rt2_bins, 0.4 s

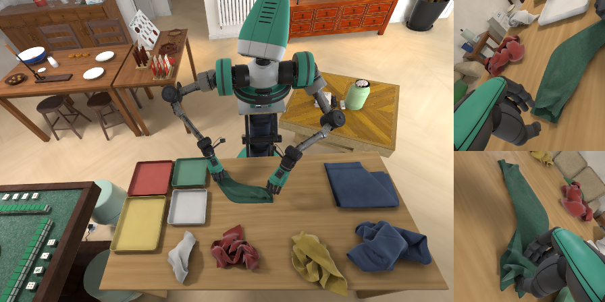R 393 -267 17, 0 0 -100, 87 50 0, 33, tips 15 21 125, 21 69 126, 4 70 125, -13 71 122, -28 75 109. L 515 23 79, 0 0 -100, -71 70 0, 26, tips 15 -26 124, 21 -68 125, 4 -68 125, -12 -68 122, -28 -70 109. Base. Camera 1068 -118 1108, -61 -8 -79, -1 100 -9

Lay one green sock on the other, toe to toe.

0 134 132 128 128 128 128 205 128 132 128 128 123 128 128 123 128 128 123 128 129 123 128 128 128 128 128 128 128 184 128 128 128 128 128 128 128 128 128 128 128 128 128 128 128 128 128 128
